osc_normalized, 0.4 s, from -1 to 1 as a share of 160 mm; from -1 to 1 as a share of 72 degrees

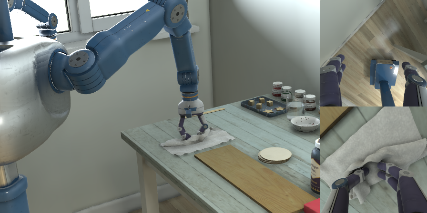R 517 -399 17, 1 -2 -100, -21 98 -2, 18, tips 0 -18 145, 12 16 146, -12 16 146. L 658 226 187, 0 0 -100, 0 -100 0, 126, tips 0 75 145, 12 -74 147, -12 -74 147. Camera -1117 -874 759, 88 32 -34, 31 -95 -8

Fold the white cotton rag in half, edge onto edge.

[0.021, -0.110, -0.003, 0.000, 0.000, 0.000, -0.31, 0.000, -0.238, -0.013, 0.000, 0.242, -0.009, 0.000, 0.241, -0.011, 0.000, 0.000, 0.000, 0.000, 0.000, 0.000, -1.00, 0.000, 0.000, 0.000, 0.000, 0.000, 0.000, 0.000, 0.000, 0.000]
